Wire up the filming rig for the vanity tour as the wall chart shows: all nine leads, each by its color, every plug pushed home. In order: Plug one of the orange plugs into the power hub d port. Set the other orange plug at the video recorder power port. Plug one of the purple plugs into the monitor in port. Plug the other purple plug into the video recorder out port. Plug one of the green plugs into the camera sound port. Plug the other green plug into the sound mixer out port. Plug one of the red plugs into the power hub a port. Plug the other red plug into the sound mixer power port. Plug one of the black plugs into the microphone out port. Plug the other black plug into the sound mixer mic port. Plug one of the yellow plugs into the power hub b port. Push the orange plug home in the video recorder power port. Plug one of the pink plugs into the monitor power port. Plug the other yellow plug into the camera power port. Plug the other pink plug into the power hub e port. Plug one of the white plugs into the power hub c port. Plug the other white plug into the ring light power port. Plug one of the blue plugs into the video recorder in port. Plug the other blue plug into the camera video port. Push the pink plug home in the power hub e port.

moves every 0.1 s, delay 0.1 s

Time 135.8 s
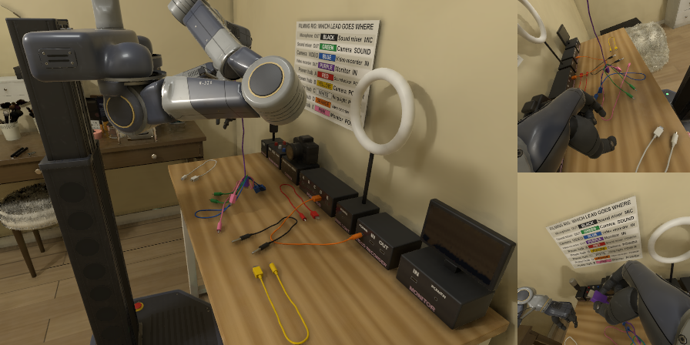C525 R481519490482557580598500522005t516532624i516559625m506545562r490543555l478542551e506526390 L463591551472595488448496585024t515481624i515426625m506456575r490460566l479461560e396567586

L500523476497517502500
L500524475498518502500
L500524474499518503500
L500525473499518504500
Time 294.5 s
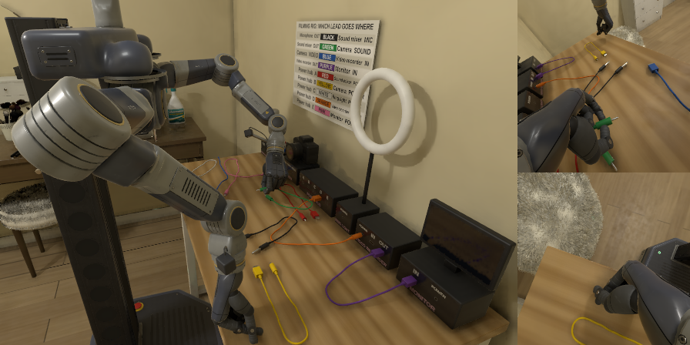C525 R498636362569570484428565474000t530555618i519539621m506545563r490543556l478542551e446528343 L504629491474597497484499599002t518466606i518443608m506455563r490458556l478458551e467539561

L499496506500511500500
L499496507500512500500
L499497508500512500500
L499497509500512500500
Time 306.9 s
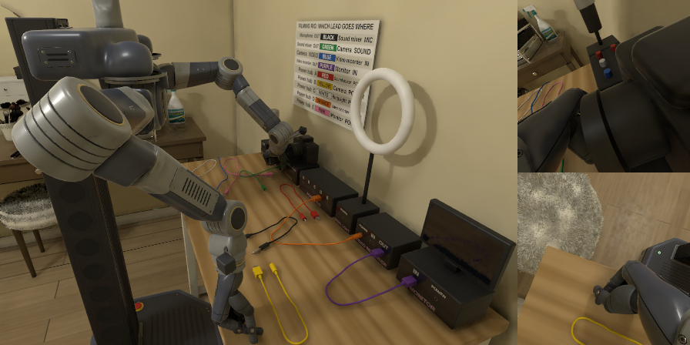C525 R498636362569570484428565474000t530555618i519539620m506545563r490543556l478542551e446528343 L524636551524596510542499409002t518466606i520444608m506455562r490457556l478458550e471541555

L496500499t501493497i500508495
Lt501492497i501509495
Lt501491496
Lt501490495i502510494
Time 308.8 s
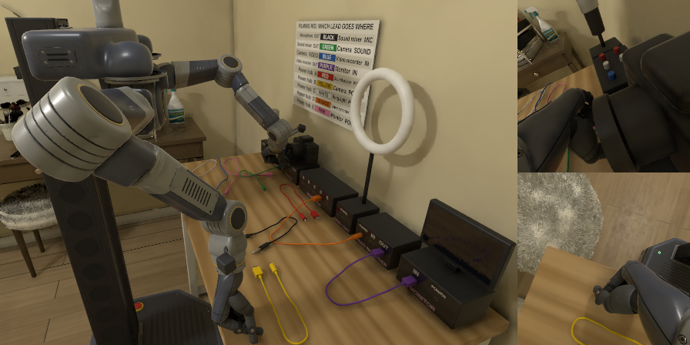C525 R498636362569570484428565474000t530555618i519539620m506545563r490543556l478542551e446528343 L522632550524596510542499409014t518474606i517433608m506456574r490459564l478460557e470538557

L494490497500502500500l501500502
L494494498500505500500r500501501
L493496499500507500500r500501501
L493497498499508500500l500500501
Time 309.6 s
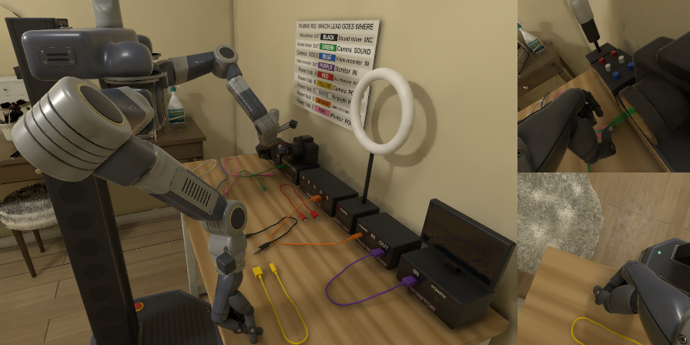C525 R498636362569570484428565474000t530555618i519539620m506545563r490543556l478542551e446528343 L516628546526597503520497402014t518473606i517433608m506456574r490460566l479461560e467531562

L492496492499514500500
L492496491499515500500
L492497490499516500500e492499510
L492499489499517500500e490506514
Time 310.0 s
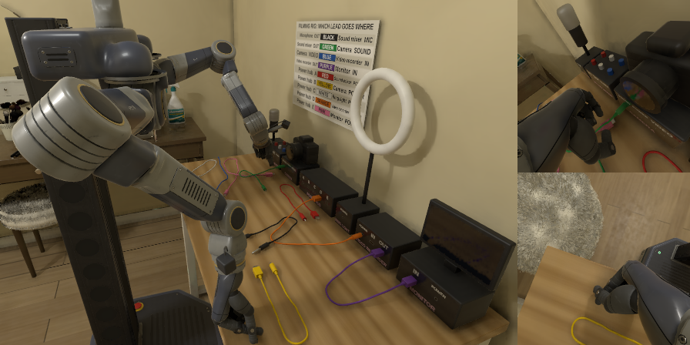C525 R498636362569570484428565474000t530555618i519539620m506545563r490543556l478542551e446528343 L513626542525597496497497400014t518473606i517433608m506456574r490460566l479461560e464528565

L493499489499517500500
L494499489499518500500
L494499489499519500500
L494499489499518500500
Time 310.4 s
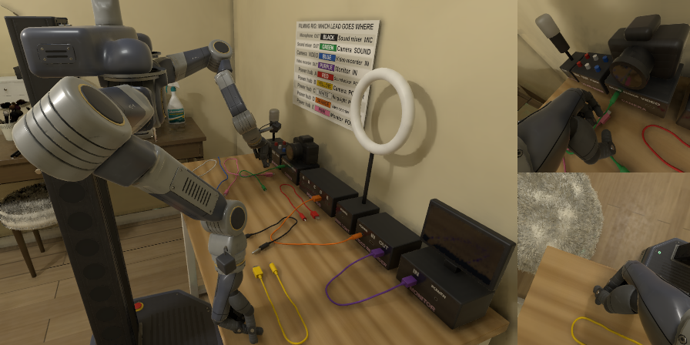C525 R498636362569570484428565474000t530555618i519539620m506545563r490543556l478542551e446528343 L510626536523597488469495405014t518473606i517433608m506456574r490460566l479461560e461527568

L494501489499518500500
L494503490499518501500
L495504490499518501500
L496504490499517501500e492505509
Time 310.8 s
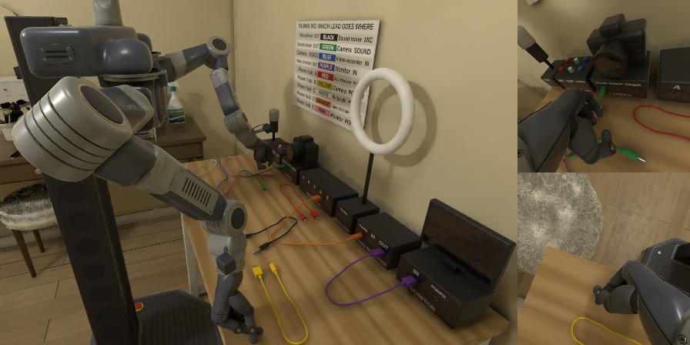C525 R498636362569570484428565474000t530555618i519539620m506545563r490543556l478542551e446528343 L508627531517597481444494417014t518473606i517433608m506456574r490460566l479461560e459525570

L496505490499516501500e489512512
L496505490499515500500
L496505490499515500500e492509508
L497505492500514501500e491512509
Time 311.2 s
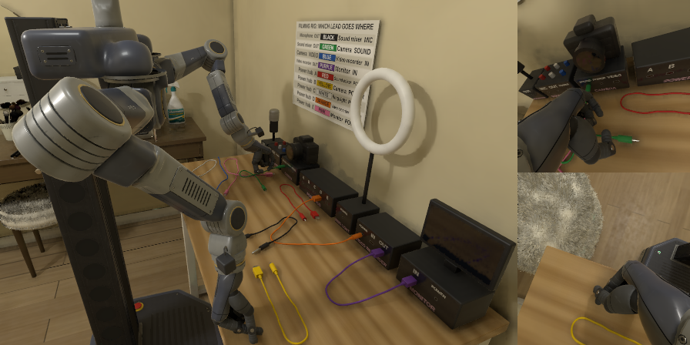C525 R498636362569570484428565474000t530555618i519539620m506545563r490543556l478542551e446528343 L506629526511597477426492433014t518473606i517433608m506456574r490460566l479461560e455529574

L498506492500512501500
L499506493499511500500e495509505
L499506494499510500500e493510507
L499505495499509500500e494510505
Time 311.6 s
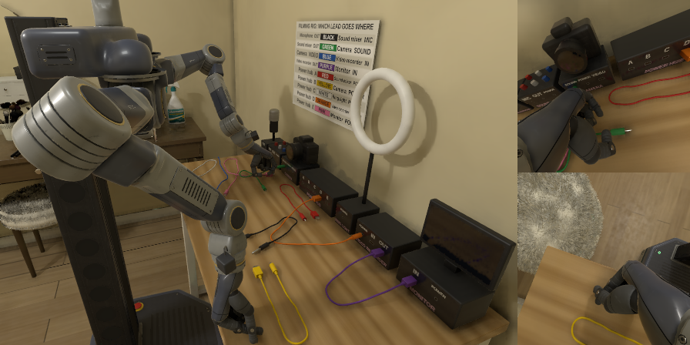C525 R498636362569570484428565474000t530555618i519539620m506545563r490543556l478542551e446528343 L505632522505597475416491447014t518473606i517433608m506456574r490460566l479461560e452533577

L499505495500508500500e495510504
L499504496500506500500
L499504496499506500500e496508503
L499503497500506500500e496507504
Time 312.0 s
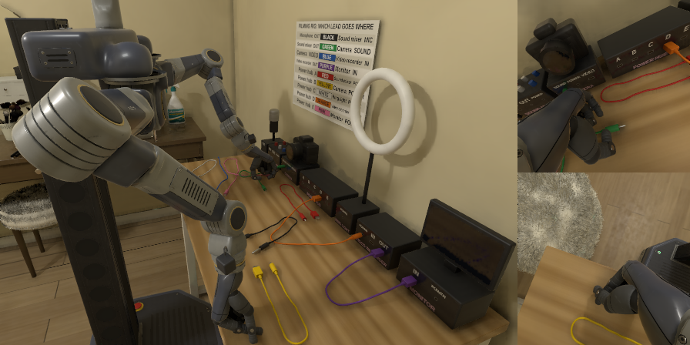C525 R498636362569570484428565474000t530555618i519539620m506545563r490543556l478542551e446528343 L505634520502597474410490457014t518473606i517433608m506456574r490460566l479461560e450537578

Ri505476483 L499503497500505500500e496508503
L499503497500504500500
Le498505501
Ri506475482
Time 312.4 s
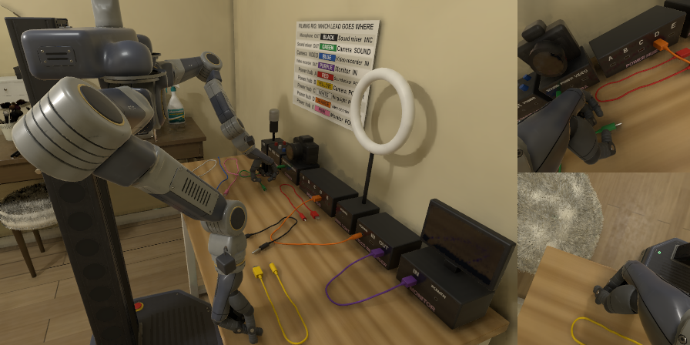C525 R498636362569570484428565474000t530555618i519540621m506545563r490543556l478542551e446528343 L505636519500597474408490462014t518473606i517433608m506456574r490460566l479461560e449539579

L499499501499500500500
L499500500
L499499500500500500500
L499500500
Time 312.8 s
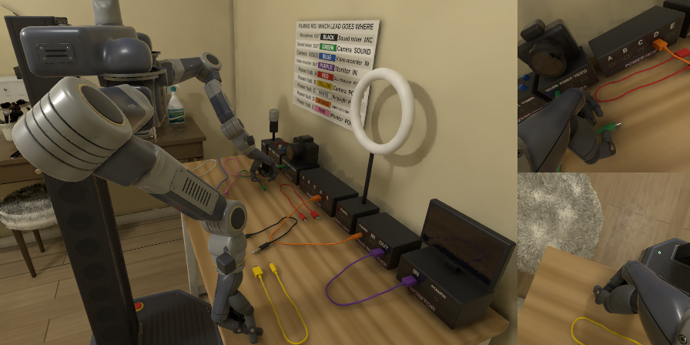C525 R498636362569570484428565474000t530555618i519540621m506545563r490543556l478542551e446528343 L505636519500596474408490462014t518473606i517433608m506456574r490460566l479461560e449539579

L499503501500501499500e497506502
L498507501500502499500e493514504
L498511501501502498500e489523505
L499515502501503497500e487528504
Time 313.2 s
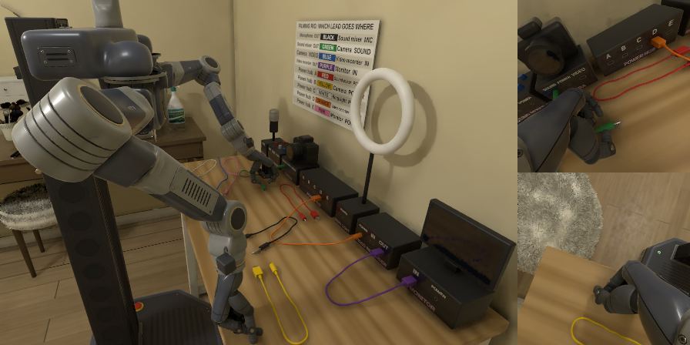C525 R498636362569570484428565474000t530555618i519540621m506545563r490543556l478542551e446528343 L505639519501597474407492464014t518473606i517433608m506456574r490460566l479461560e446545581

L499514501501503498500e488524503
L499510501
L499504501500501499500
hold
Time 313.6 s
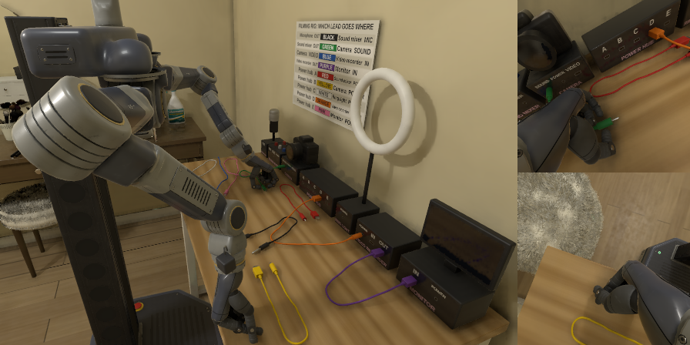C525 R498636362569570484428565474000t530555618i519540621m506545563r490543556l478542551e446528343 L505643520502597475406494467014t518473606i517433608m506456574r490460566l479461560e442552582

L499500500
hold
hold
Ri506475482
Lt500495500i500505500
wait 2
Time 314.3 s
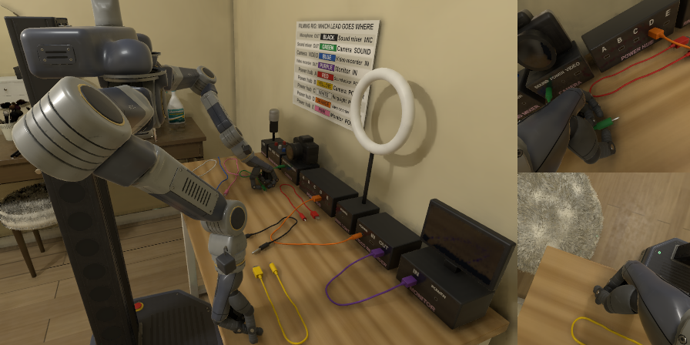C525 R498636362569570484428565474000t530555618i519540621m506545563r490543556l478542551e446528343 L505644519502597475406494468009t518470606i518436608m507456574r490460566l479461560e442552582

Li501505500
Lt500499500
Lt500498500i501505500
Lt500497500i500505500
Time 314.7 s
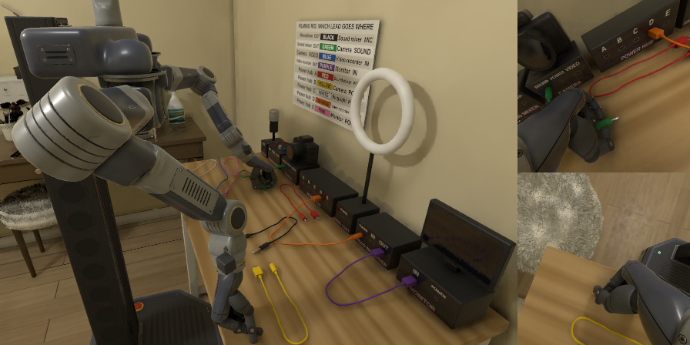C525 R498636362569570484428565474000t530555618i519540621m506545563r490543556l478542551e446528343 L505644519502597475406494468004t518468606i519441608m507456574r490460566l479461560e442552582

Lt500497500i500505500
Lt500500499i500501499
Lt501498498i501502498m500500498r500500498l500499498
Lm500500497r500500497l501500497
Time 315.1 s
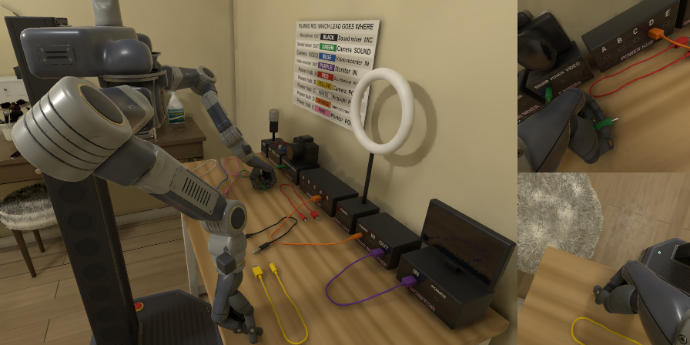C525 R498636362569570484428565474000t530555618i519540621m506545563r490543556l478542551e446528343 L505644519502597475406494468003t518467606i519443607m507456574r490460566l478461559e442552582

Lt500496499i500504499m500500497l501499497
Lm500500497r500500497l501499497
L499499500m500500497r500500497
Li501504498m500500497l500500498
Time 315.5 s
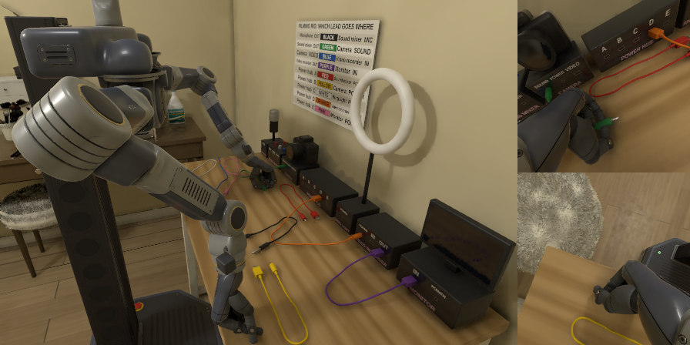C525 R498636362569570484428565474000t530555618i519540621m506545563r490543556l478542551e446528343 L505643519502597475406494468002t518466606i518443608m507456569r490460562l479460555e442552582

Lt500496498m500500497r500500497l500500498
hold
Lt501493497i501506497m500500497r500499498l500499498
Lt501490495i502510495m500499498
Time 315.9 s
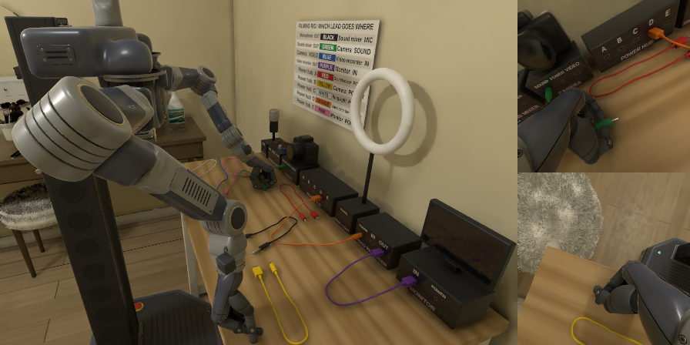C525 R498636362569570484428565474000t530555618i519540621m506545563r490543556l478542551e446528343 L505644519502597475406494468001t517466606i519443608m507456566r490460559l479460553e442552582

L499498500t501489495i502510494m500499498r500499498
L499495501i501511494m500499498r500499498l500499499
L499492501
L500490500t502489494r500499499l500499499
